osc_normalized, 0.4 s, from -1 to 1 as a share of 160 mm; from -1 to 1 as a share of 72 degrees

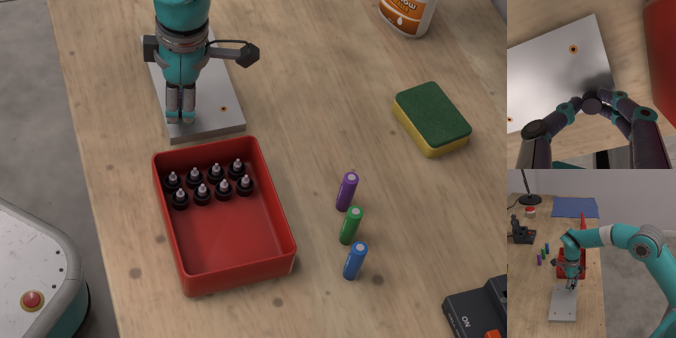R 171 -440 39, 0 0 -100, -88 -48 0, 14, tips 0 -16 122, 10 13 123, -10 13 123. Camera -379 -769 832, 53 21 -82, 47 -88 8

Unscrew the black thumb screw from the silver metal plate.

[0.000, 0.000, -0.002, -0.001, 0.001, 0.663, 1.00, 0.000, 0.000, 0.000, 0.000, 0.000, 0.000, 0.000, 0.000, 0.000]
